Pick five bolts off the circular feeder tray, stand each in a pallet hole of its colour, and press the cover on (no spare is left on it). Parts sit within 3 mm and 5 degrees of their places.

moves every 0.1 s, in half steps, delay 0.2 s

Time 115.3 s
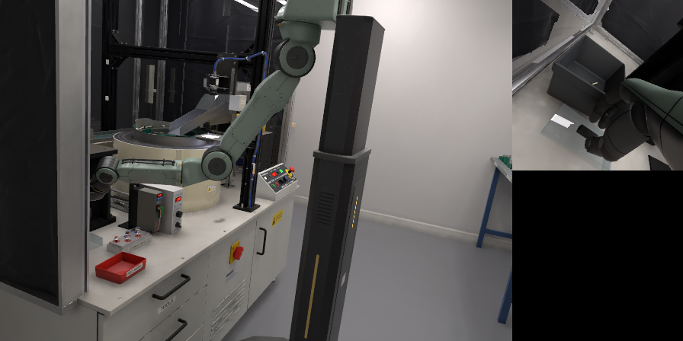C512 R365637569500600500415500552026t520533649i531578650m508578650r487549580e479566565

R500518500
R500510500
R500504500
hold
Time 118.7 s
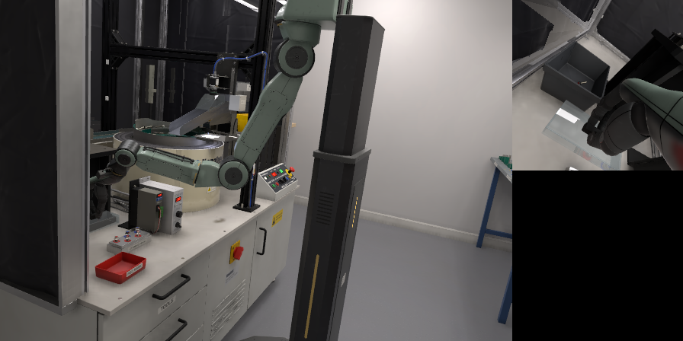C512 R380621575499600500413499549008t519542649i531568650m508569650r487552568e495574568

R577502539500494498500
R571516533500496496500
R547532520
R520542509500498498500
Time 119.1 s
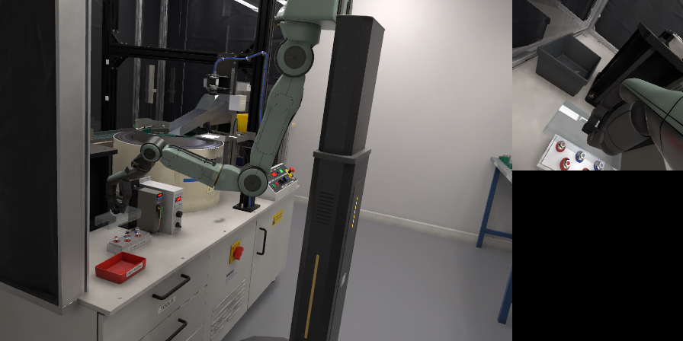C512 R397619583499600500411499545008t519542649i531568650m508569650r487552568e511579570

R506544504
R502540502
R500530500
R500520500
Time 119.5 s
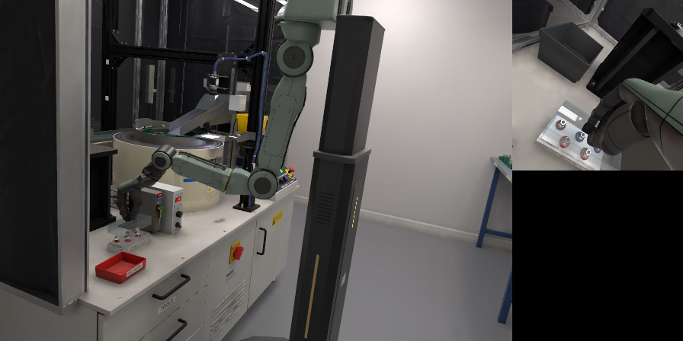C512 R404627586500600500410500544008t519542649i531568650m508569650r487552568e518580570

hold
hold
hold
R500506502
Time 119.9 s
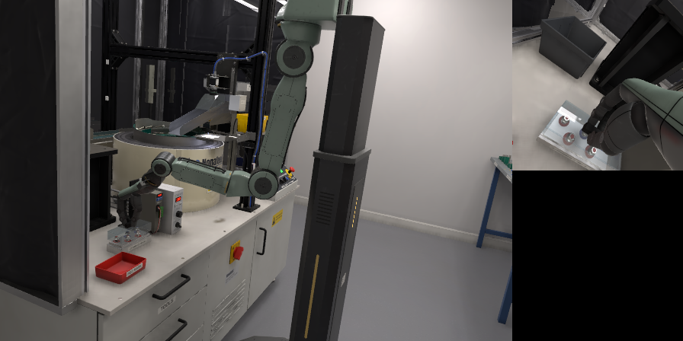C512 R404632586501600500410500544008t519542649i531568650m508569650r487552568e518580570

R500512502498500502500
R500512502
R500512500
R500512500t505527490
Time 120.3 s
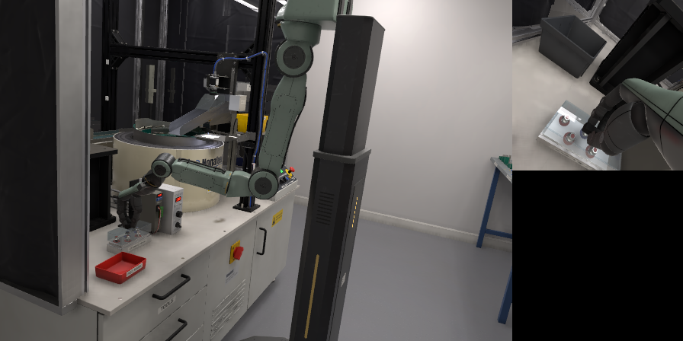C512 R404633587500600500410500544008t519542649i531568650m508569650r487552568e519580570

R500510500
R500506500
hold
hold
